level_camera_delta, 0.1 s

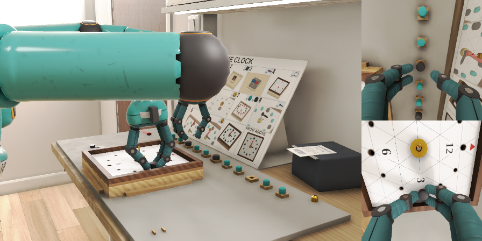R -66 278 804, 6 100 4, 89 -7 46, 9, tips 0 -13 145, 12 13 146, -12 13 146. L 26 283 1072, -7 100 -4, 89 7 46, 30, tips 0 24 146, 12 -23 146, -12 -23 146. Base. Camera 337, 0 22 97, 100 1 0

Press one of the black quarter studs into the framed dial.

R500501499500500500491t500506498i500493498m500496498 L500500500500500500501t500500500i500500500m500500500 B500500500
